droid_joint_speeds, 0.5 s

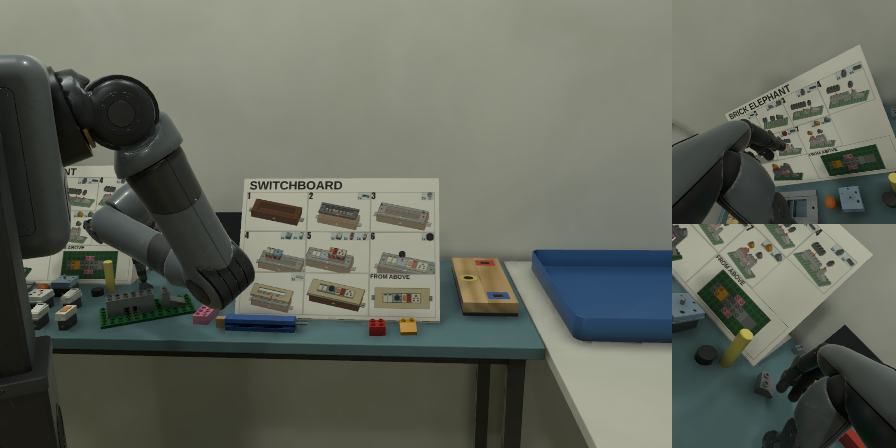R joints -1 27 -22 112 -5 -68 44, 540 -261 826, 9 -5 -99, 97 -23 10, 43, tips 16 17 123, 26 77 125, 6 76 124, -13 40 67. L joints 95 37 -80 82 -114 72 -109, 604 -59 1044, 0 0 -100, -100 0 0, 96, tips 17 13 122, 29 -106 123, 6 -107 125, -18 -107 121. Torso joints 673. Base. Camera -830 -177 1286, 89 -36 -27, -38 -92 -3

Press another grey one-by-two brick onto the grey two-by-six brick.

[0.64, -0.19, 0.02, -1.02, -0.37, 0.18, 0.45, 0.55, 0.000, 0.000, 0.000, 0.000, 0.000, 0.000, 0.000, 0.000, 0.000, 0.000, 0.000, 0.000, 0.00, 0.00, 0.00, 0.00, 0.00, 0.00, 0.00, 0.00, 0.000, 0.000, 0.000, 0.000, 0.000, 0.000, 0.000, 0.000, 0.000, 0.000, 0.000, 0.000, 0.000, 0.000, 0.000, 0.000]
